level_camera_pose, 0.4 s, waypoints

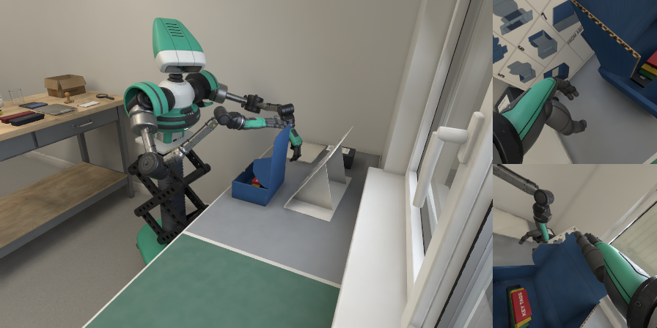R 88 457 1172, 45 88 17, 81 -48 35, 29, tips 55 104 75, 27 143 97, 4 153 102, -18 145 97, -40 123 85. L 222 616 1380, -23 96 18, -73 -30 61, 54, tips 15 -12 124, 24 -81 126, 7 -81 126, -10 -40 66, -22 -39 60. Base. Camera 710, 2 44 90, 100 -3 0
R522614543545588517581452535029t500500500i500500500m500500500r500500500l500500500 L555654595477596518427470561054t500500500i500500500m500500500r500500500l500500500 B500500500

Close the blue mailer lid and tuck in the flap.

R531615549550585515578448535029l500500501 L556654595477595519426470561054m500501500l500500499
